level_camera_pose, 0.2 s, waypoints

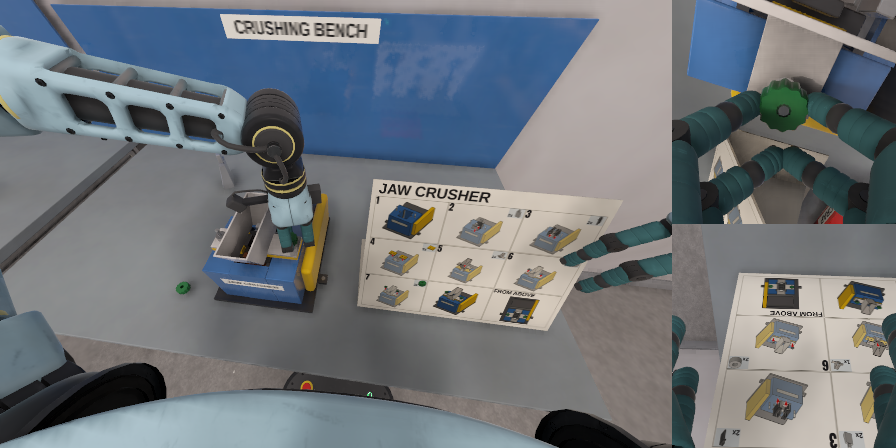R 387 272 123, 0 100 0, -100 0 9, 112, tips 19 -66 131, 19 66 131, -19 66 131, -19 -66 131. L -73 360 245, 0 100 0, -20 0 98, 22, tips 18 19 130, 19 -19 130, -19 -6 126, -19 5 126. Camera 542, 0 80 61, 100 0 0
R597568281500600500400500509112t500500500i500500500m500500500r500500500 L482590311500600500480500598022t500500500i500500500m500500500r500500500

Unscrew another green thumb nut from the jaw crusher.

L481590313500600501449499586006t500482493i500527488m500512494r500489494
